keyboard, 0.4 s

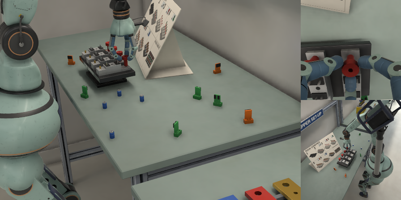R -129 611 1667, 1 100 0, -18 0 -98, 26, tips 0 -21 146, 18 10 145, -18 10 146. Base. Camera 724, -3 43 90, 100 6 0

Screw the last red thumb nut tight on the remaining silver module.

> q50 z2 thumb 0 -1 1 index 1 1 0 middle -2 2 0
